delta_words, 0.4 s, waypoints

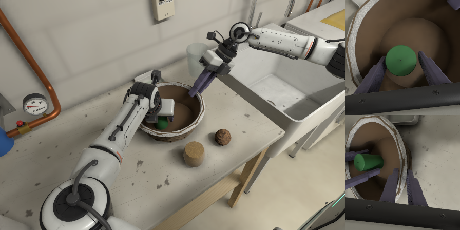R 53 554 573, -56 81 -19, 69 58 44, 19. L -80 589 488, 5 89 45, 99 0 -10, 73. Camera 632, -4 76 64, 100 6 0

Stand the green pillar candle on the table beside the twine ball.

R right 0 tipaway 0 close 2 L right 0 close 10
